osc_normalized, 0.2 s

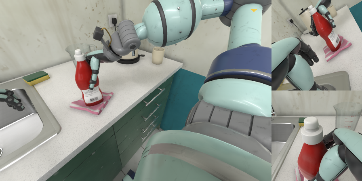R 464 -195 118, 9 57 -81, 99 -17 0, 86, tips 15 -4 125, 21 97 126, 4 98 126, -13 97 122. L 448 33 120, 9 -26 -96, -34 90 -27, 61, tips 15 -9 124, 21 -85 125, 4 -85 125, -12 -85 122. Camera 104 -64 348, 50 -58 -64, -75 -67 1

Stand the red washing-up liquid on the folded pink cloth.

[-0.012, -0.081, 0.100, 0.000, 0.000, 0.000, -0.79, 0.000, 0.000, 0.000, 0.000, 0.000, 0.000, 0.000, 0.000, 0.000, 0.000, 0.000, 0.000, 0.000, 0.000, 0.000, 0.000, 0.000, 0.000, -0.27, 0.000, 0.000, 0.000, 0.000, 0.000, 0.000, 0.000, 0.000, 0.000, 0.000, 0.000, 0.000]
